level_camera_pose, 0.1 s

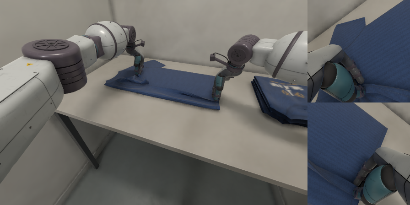R 324 394 514, -11 94 -33, 32 35 88, 4, tips 22 48 152, 30 72 154, 6 72 154. L -109 390 790, -9 97 -24, -33 -26 -91, 7, tips 21 -44 153, 30 -71 155, 6 -72 154. Base. Head 0 40. Camera 1243, 0 64 77, 100 0 0
R581598378489594467532535588004t500500500i500500500m500500500 L473598447491597476467474409007t500500500i500500500m500500500 B500500500 E500500

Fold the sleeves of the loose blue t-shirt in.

R582598380489594467532534588017t499490501i500506500m500506500 L473598448491597476467474409013t500505500i500495500m500496500
